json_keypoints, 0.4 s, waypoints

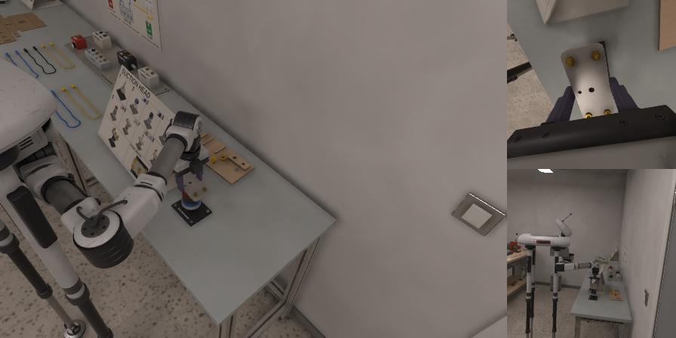R 503 -275 139, 0 -1 -100, 96 -28 0, 58. Base. Camera -53 -735 935, 64 29 -71, 50 -86 10
{"arm": {"points": [503.3, -274.7, 259.0, 465.6, -264.2, 139.1, 540.3, -286.3, 138.9]}, "base": [0.0, 0.0, 0.000]}

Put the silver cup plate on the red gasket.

{"arm": {"points": [503.4, -274.6, 241.4, 470.6, -265.7, 121.4, 535.5, -284.9, 121.3]}, "base": [-0.1, -0.1, 0.000]}
